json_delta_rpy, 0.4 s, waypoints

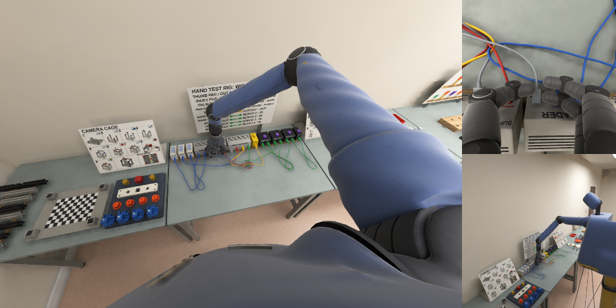R 786 -56 44, -1 5 -100, 0 100 5, 11, tips 0 -18 158, 15 16 160, -15 16 160. Base. Head -12 52. Camera 129 -20 890, 60 -13 -79, -21 -98 0

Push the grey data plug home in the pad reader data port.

{"arm": {"position": {"x": 0.6, "y": 0.5, "z": 0.9}, "rotation": {"roll": 0.1, "pitch": -0.3, "yaw": 0.2}, "grip": 0.08, "thumb": {"thumb_x": 0.0, "thumb_y": -0.3, "thumb_z": 0.3}, "index": {"index_x": 0.0, "index_y": 0.3, "index_z": 0.2}, "middle": {"middle_x": 0.0, "middle_y": -0.2, "middle_z": 0.0}}, "base": {"forward": 0.2, "left": 0.0, "turn_left": 0.0}}
